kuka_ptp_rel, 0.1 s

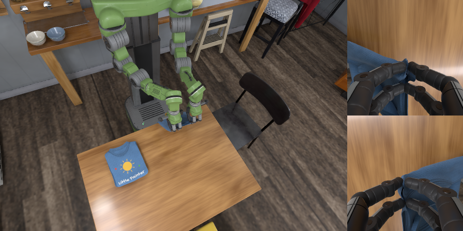R joints -17 7 71 41 51 -141 -109, 583 -58 158, 17 0 -99, -99 0 -17, 0, tips 19 -9 145, 18 7 143, -18 8 144, -18 -7 144. L joints -16 6 72 41 51 -141 -111, 583 71 160, 17 1 -98, 98 0 17, 0, tips 18 10 145, 18 -6 143, -18 -6 144, -18 4 143. Torso joints 631. Base. Camera 1025 -347 1205, -43 27 -86, 43 90 6

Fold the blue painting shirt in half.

R: PTP_REL {A1 0.35, A2 1.70, A3 -1.99, A4 -0.67, A5 -0.58, A6 1.10, A7 -1.00}
L: PTP_REL {A1 0.24, A2 1.96, A3 -2.19, A4 -0.79, A5 -0.69, A6 1.16, A7 -0.91}
L: GRIP(0.1)
